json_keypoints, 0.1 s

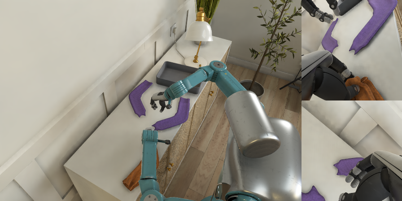R 546 -256 108, 0 0 -100, 96 -29 0, 23, tips 15 28 125, 21 66 125, 4 66 125. L 535 -91 15, 0 1 -100, -46 89 1, 0, tips 15 -44 120, 18 -59 124, 5 -56 123. Base. Camera 296 571 1063, 23 -66 -72, -94 -33 0
{"right": {"points": [546.2, -256.6, 228.3, 525.6, -249.7, 108.3, 566.7, -262.4, 108.2], "thumb": [15.2, 27.9, 124.6], "index": [21.3, 66.1, 125.2], "middle": [4.5, 65.6, 125.4]}, "left": {"points": [535.2, -92.3, 135.3, 530.4, -82.6, 15.3, 539.5, -100.4, 15.2], "thumb": [15.5, -44.2, 120.2], "index": [18.2, -58.8, 124.3], "middle": [4.6, -56.4, 123.3]}, "base": [0.0, 0.0, 0.000]}

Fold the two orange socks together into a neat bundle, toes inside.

{"right": {"points": [546.4, -256.7, 228.2, 525.6, -249.7, 108.3, 567.3, -262.5, 108.2], "thumb": [15.3, 27.3, 124.9], "index": [21.5, 65.6, 125.8], "middle": [4.5, 65.8, 125.5]}, "left": {"points": [535.3, -92.2, 134.2, 530.5, -82.4, 14.3, 539.6, -100.2, 14.1], "thumb": [19.8, -68.8, 107.1], "index": [19.6, -35.6, 113.6], "middle": [4.6, -47.5, 119.3]}}
